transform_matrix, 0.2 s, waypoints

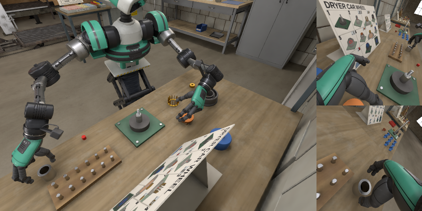R 539 -602 926, 0 0 -100, 43 -90 -1, 68, tips 15 6 124, 24 89 125, 6 89 125, -10 40 66, -21 39 60. L 613 -40 986, -43 -61 -67, -82 57 0, 96, tips 15 12 123, 24 -105 124, 6 -106 125, -10 -40 67, -21 -39 59. Base. Camera 985 -397 1471, -61 41 -68, 55 83 0
right matrix: 0.904 0.427 -0.004 0.539 0.427 -0.904 0.005 -0.602 -0.002 -0.006 -1.000 0.926; gripper: 0.068; thumb: 0.015 0.006 0.124; index: 0.024 0.089 0.125; middle: 0.006 0.089 0.125; ring: -0.010 0.040 0.066; little: -0.021 0.039 0.060
left matrix: -0.382 -0.820 -0.425 0.613 -0.545 0.572 -0.613 -0.040 0.746 -0.003 -0.666 0.986; gripper: 0.096; thumb: 0.015 0.012 0.123; index: 0.024 -0.105 0.124; middle: 0.006 -0.106 0.125; ring: -0.010 -0.040 0.067; little: -0.021 -0.039 0.059
base: 0.000 0.000 0.000

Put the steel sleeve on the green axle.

right matrix: 0.904 0.427 -0.004 0.539 0.427 -0.904 0.005 -0.602 -0.001 -0.006 -1.000 0.917; index: 0.024 0.089 0.126; ring: -0.010 0.040 0.065
left index: 0.024 -0.106 0.124; middle: 0.005 -0.106 0.125; ring: -0.010 -0.040 0.066
